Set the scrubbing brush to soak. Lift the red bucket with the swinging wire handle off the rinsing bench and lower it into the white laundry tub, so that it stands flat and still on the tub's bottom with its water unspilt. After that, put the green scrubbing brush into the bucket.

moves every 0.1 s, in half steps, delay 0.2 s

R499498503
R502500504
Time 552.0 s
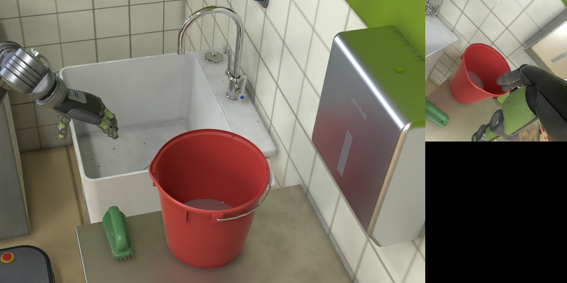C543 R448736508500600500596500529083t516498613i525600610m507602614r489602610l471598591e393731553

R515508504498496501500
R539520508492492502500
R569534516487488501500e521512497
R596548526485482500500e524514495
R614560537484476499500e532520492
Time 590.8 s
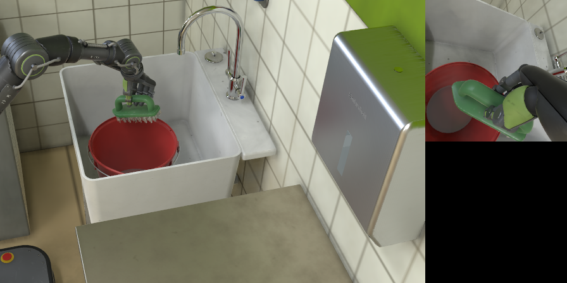C543 R459822635488596474540529587009t517534612i525564613m506555614r489555610l472575599e400743579

R495586504
R497600503m499493497r500496499
R496608502
R498608501
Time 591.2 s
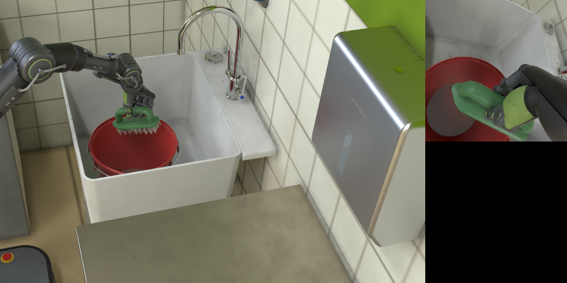C543 R458837636487596473540529587010t516534612i525565613m507555614r489557611l472575599e403748581

R498606501
R498604501
R498604501
R498604501
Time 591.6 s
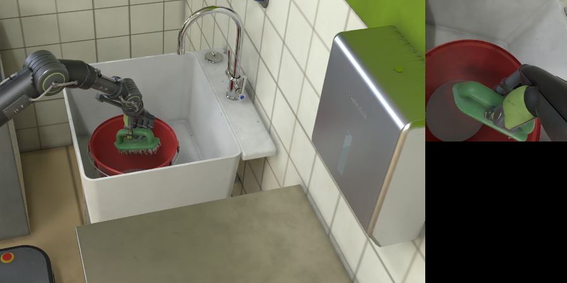C543 R458860636487595473540530587010t516534612i525565613m507555614r489555611l472575599e410759585

R498606501
R497606499
R497600499
R497592499
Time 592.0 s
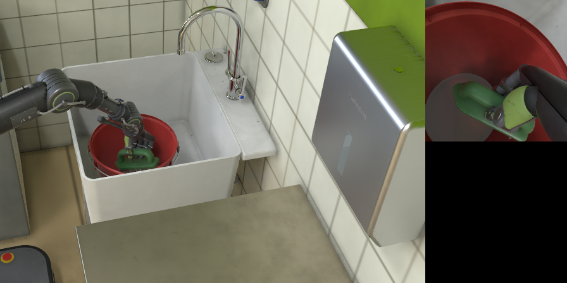C543 R458881636487595473540530587010t516534612i525565613m507555614r489555611l472575599e414775587

R498580501
R498566501
R499548503
R501532502
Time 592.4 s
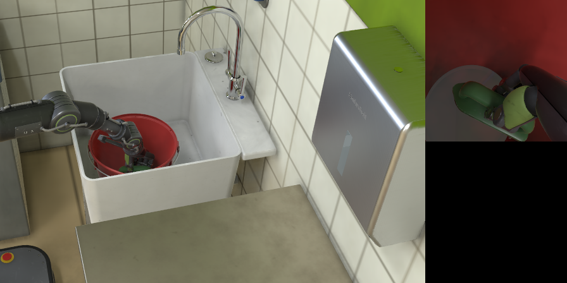C543 R458900636487596473540530587010t516534612i525565613m507555614r489555611l472575599e414794587

R500520500
R499512498
hold
hold
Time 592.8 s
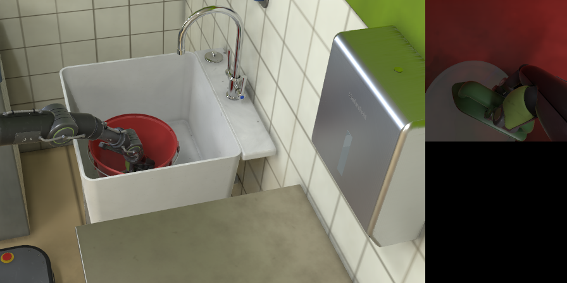C543 R458906636488596474540529587010t516534612i525565613m507555614r489556611l472575599e412805587

hold
Rt507531485i498482494m499495498
R497504499t503512496i499494498m500498499r500499500
Rt500499500i500501500m500501500r500501500
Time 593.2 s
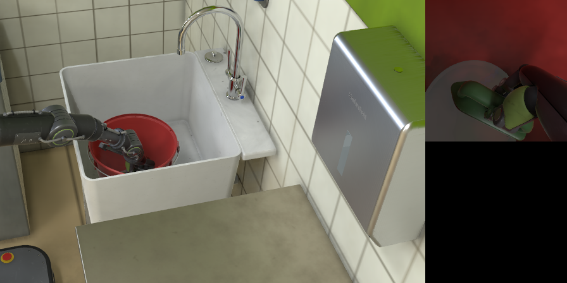C543 R458906636487596474540529587010t516534612i525565613m507555614r489556611l472575599e412806586

Rt500499500i500502501r500501500l500502500
R498500501t500499500i500503501m500502500r500502500l500503500
Rt500498500i500502501m500503500r500503500l500503499
Rt500495500i500505501m500508500r500507500l500505499
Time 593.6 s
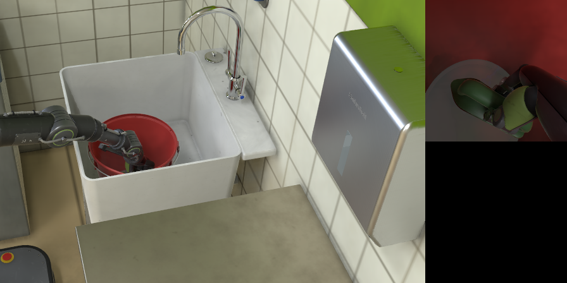C543 R458907636487596474540529587014t516531613i525567613m507557614r489558611l472576599e412806586

Rt501491500i500510500m500515500r500516500l500508498
Rt501493500i500508500r500511500l500505499
Rt500497500i500503500m500510500r500509500l500501500
Rt500499500i500502500m500507500r500506500l499500500
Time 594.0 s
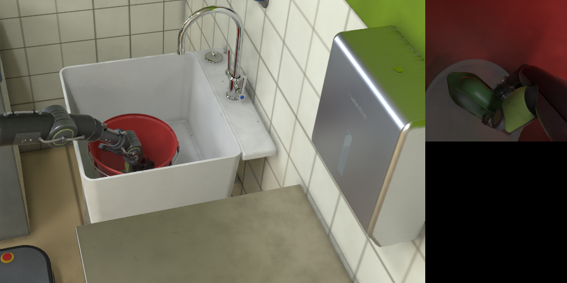C543 R458907636488596474540529587028t516525613i525573614m507567614r489568611l472583597e412806587

R498490501l500499500
R498478501l500499500
R497458499t500501500l500499500
R497438499l499499500
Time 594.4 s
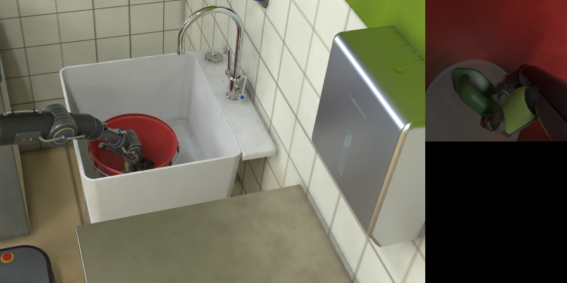C543 R458906636488596474540529587037t516523613i525576614m507576614r489576611l472581598e412805587

R497416499l499499500
R497404499t500502500i500505500
R498392501t501515497i500498500m500497500
R498388501t500497500i500502500m500503500r500503500l500505499
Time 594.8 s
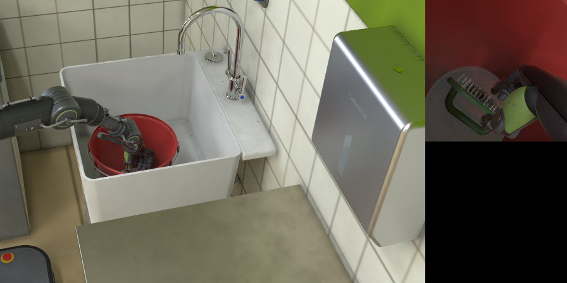C543 R458893636488596474540529587036t516524613i525576614m507576614r489576611l472576599e415790587

R500386500t500494501
R498386501t500489501i500503500m500505500r500504500l499506499
R498386501t500492501i500504500m500505500r500504500l499505499e472424493
R500384500l499504499e469428490
